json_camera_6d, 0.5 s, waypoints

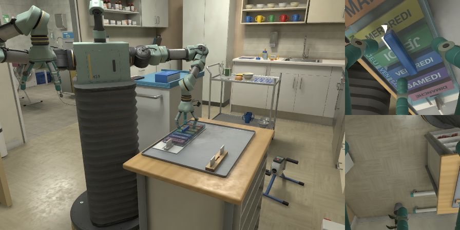R -487 -117 979, 0 95 31, 93 -12 35, 142, tips 0 -82 147, 71 41 147, -71 41 147. L 77 60 1463, 0 95 31, 88 15 -45, 76, tips 0 51 146, 39 -22 147, -37 -22 147. Base. Camera 584, 0 -95 -31
{"right": {"position": [-0.487, -0.117, 0.979], "rotation": [-0.372, -0.291, 0.881, 0.928, -0.119, 0.353], "gripper": 0.142, "thumb": [0.000, -0.082, 0.147], "index": [0.071, 0.041, 0.147], "middle": [-0.071, 0.041, 0.147]}, "left": {"position": [0.077, 0.060, 1.463], "rotation": [0.479, -0.273, 0.834, 0.878, 0.152, -0.455], "gripper": 0.076, "thumb": [0.000, 0.051, 0.146], "index": [0.039, -0.022, 0.147], "middle": [-0.037, -0.022, 0.147]}, "base": [0.000, 0.000, 0.000]}

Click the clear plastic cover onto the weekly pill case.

{"right": {"position": [-0.488, -0.117, 0.979], "rotation": [-0.372, -0.290, 0.882, 0.928, -0.120, 0.352], "gripper": 0.142, "thumb": [0.000, -0.082, 0.147], "index": [0.071, 0.041, 0.147], "middle": [-0.071, 0.041, 0.147]}, "left": {"position": [0.100, -0.009, 1.433], "rotation": [0.480, -0.273, 0.834, 0.877, 0.154, -0.455], "gripper": 0.142, "thumb": [0.000, 0.082, 0.147], "index": [0.071, -0.041, 0.146], "middle": [-0.071, -0.041, 0.146]}, "base": [0.000, 0.000, 0.000]}
